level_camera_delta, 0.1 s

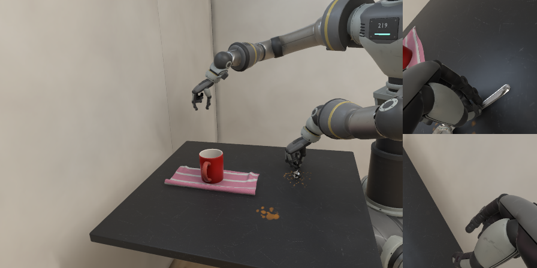R -19 319 1225, 0 100 0, -100 0 -10, 19, tips 13 18 105, 13 61 105, 5 36 62, -8 34 55, -18 33 51. L 305 489 991, 12 99 -4, 93 -13 -35, 0, tips 14 -36 104, 20 -44 105, 5 -44 104, -8 -34 50, -18 -34 45. Camera 505, -2 33 94, 100 6 0

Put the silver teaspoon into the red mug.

R500500500500500500501t500499500m500500500r500500499l500500500 L501494499499500499500t501487494i498507497m500505498r500499498l500500499
